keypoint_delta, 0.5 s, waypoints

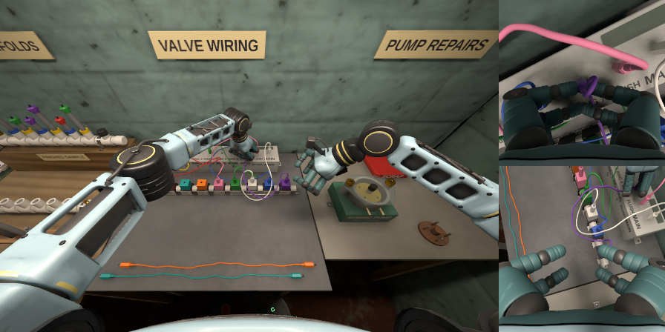R 145 400 309, -56 81 16, 26 -1 96, 37, tips 19 -27 111, 19 27 111, -19 27 111, -19 -27 111. L -22 516 519, 10 96 25, 90 2 -43, 6, tips 19 11 106, 19 -10 104, -19 -4 110, -19 4 110. Base. Head 0 49. Camera 591, 0 75 66, 100 0 0

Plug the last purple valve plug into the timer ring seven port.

R500501503498500496501500504t500500501i500501500m500501499r500500500 L498501503495502496505502492t500485487i500520482m500525468r500475468 B500500500
